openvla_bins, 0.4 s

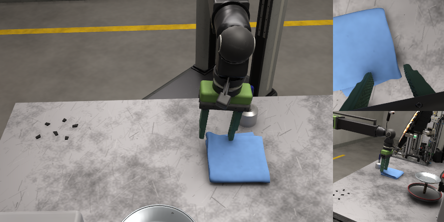R 121 54 985, -7 73 68, -100 -6 -3, 60. Camera 756, -4 -73 -68

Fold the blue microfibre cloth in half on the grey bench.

128 130 130 128 128 128 138
